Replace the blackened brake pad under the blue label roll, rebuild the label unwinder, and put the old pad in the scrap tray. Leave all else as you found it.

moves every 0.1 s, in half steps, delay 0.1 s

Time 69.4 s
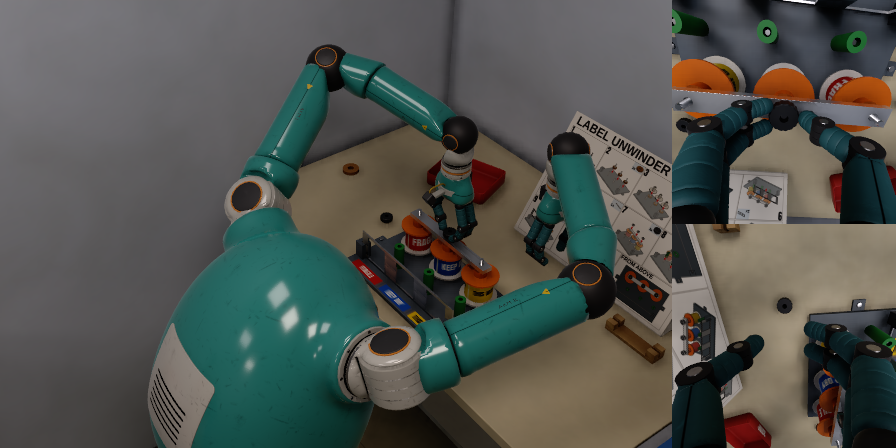C538 R594775573500600500416500446038t500472645i512527647m488527646e588732499 L549779597500600500439500580024t500522645i512481646m488481646e487706636

hold
Lt500501500i500497500m500497500
Lt500502500i500497500
Li500497500m500497500
hold
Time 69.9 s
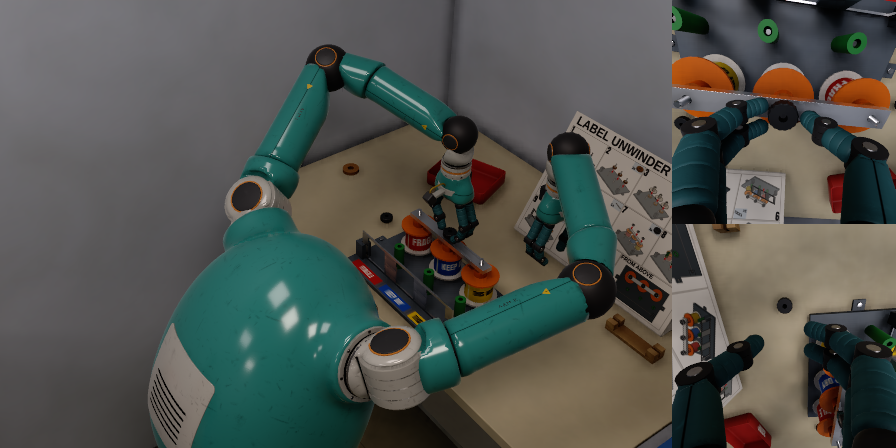C538 R594775573500600500416500446038t500472645i512527647m488527646e588732499 L549779598500600500439500579032t500525645i512476646m488476646e487706636

hold
hold
L500500500500548500500
L500500500500598500500
L499502502500618500500
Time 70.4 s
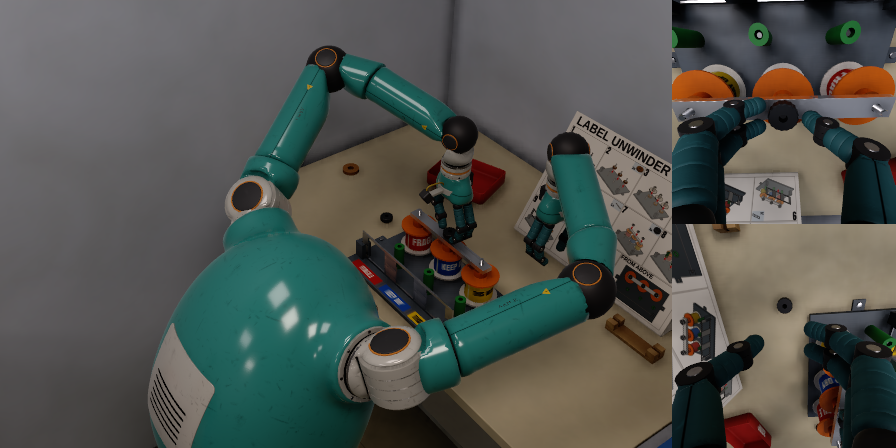C538 R594775573500600500416500446038t500472645i512527647m488527646e588732499 L549779598500600500460500592034t500526645i512475646m488475646e487706637

L500500500500618500500
L500500500499618502500e502514507
L500500500499620502500
L501500498500620500500
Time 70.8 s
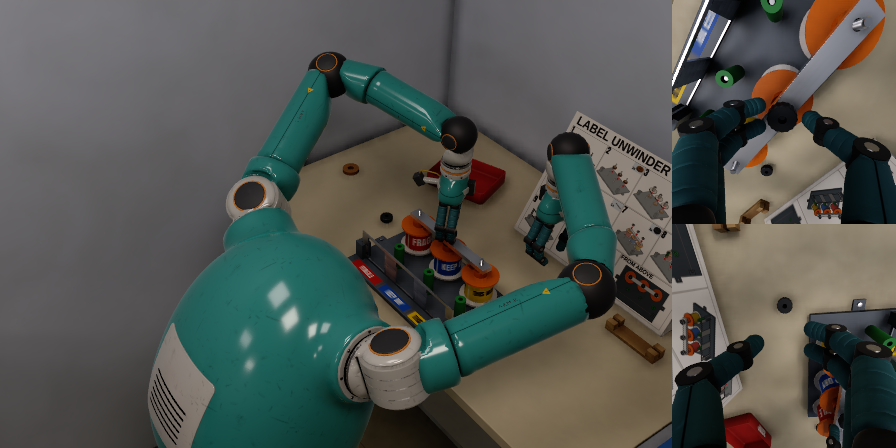C538 R594775573500600500416500446038t500472645i512527647m488527646e588732499 L549779598500600500546500589034t500526645i512475646m488475646e488711639

L500500500500618500500
L500500500499618502500e505516505
L500500500499618502500
L501500498500618500500
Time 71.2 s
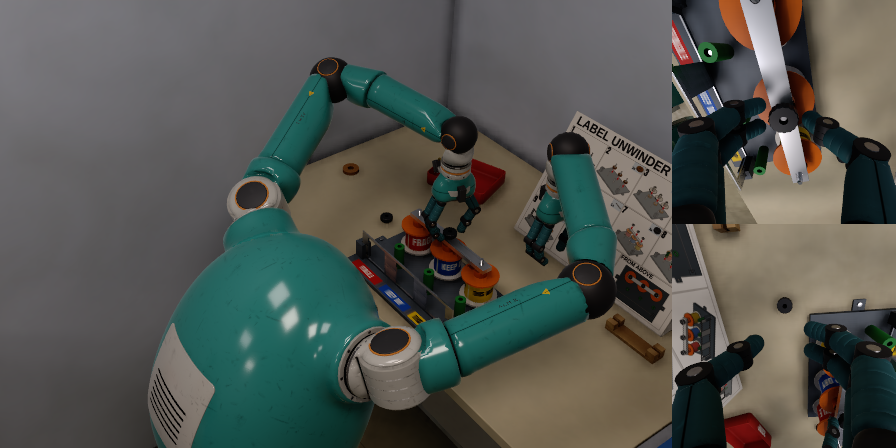C538 R594775573500600500416500446038t500472645i512527647m488527646e588732499 L549779598500600500598500521034t500526645i512475646m488475646e489715641

L500500500500618500500e502516507
L500500500499618502500
L501500498499618502500
L500502500499618502500e503516505
